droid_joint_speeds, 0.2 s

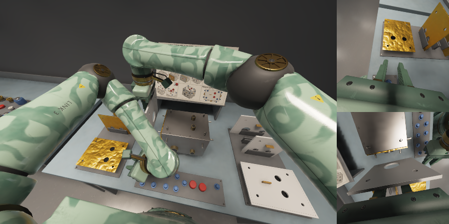R joints 106 -20 -98 52 139 -106 12, 448 156 255, 0 0 -100, -100 -4 0, 31. L joints 98 6 -130 126 127 -121 64, 272 192 98, 12 70 -71, 99 -17 0, 28. Torso joints 391. Base. Camera 128 14 574, 69 12 -71, 18 -98 0

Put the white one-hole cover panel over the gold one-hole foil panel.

[-0.05, 0.02, -0.02, 0.04, -0.06, 0.05, -0.01, 0.81, 0.00, 0.00, 0.00, 0.00, 0.00, 0.00, 0.00, 0.75, 0.000, 0.000, 0.000, 0.00]
